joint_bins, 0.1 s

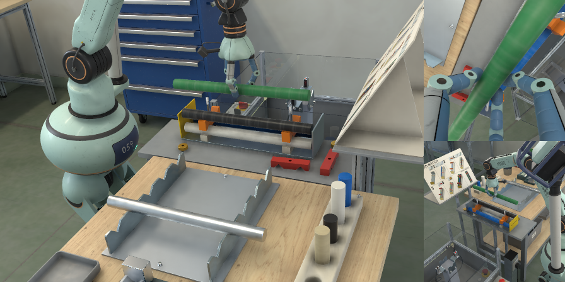R joints 2 19 85 -4 67 -91, 517 -37 1094, 1 -6 -100, 1 100 -6, 25, tips 0 -26 147, 13 13 144, -13 13 143. Torso joints 277. Base. Camera 1054 -1213 1687, -41 76 -50, 90 42 -11

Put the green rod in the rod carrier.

121 130 131 131 123 134 19 128 128 128 128 128 128 128 128 128 128 128 128 128
